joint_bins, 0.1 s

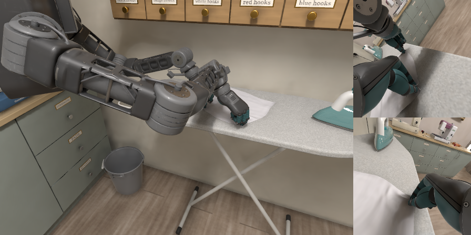R joints 64 32 -82 86 32 -91 128, 628 -202 894, 21 12 -97, 38 -92 -3, 0, tips 16 50 123, 15 64 125, 6 44 72, -10 41 63. L joints 33 8 -43 90 31 -71 -20, 553 -43 895, 16 9 -98, -46 89 1, 0, tips 15 -38 125, 17 -51 126, 6 -43 70, -10 -41 62. Torso joints 389. Base. Camera 188 -823 1407, 24 79 -56, 95 -32 -4

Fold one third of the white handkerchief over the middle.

128 128 128 128 128 128 128 0 128 127 129 128 129 129 128 128 127 128 128 128 129 129 126 129 129 128 130 0 128 130 130 128 125 130 128 128 127 128 128 127 128 128 128 128
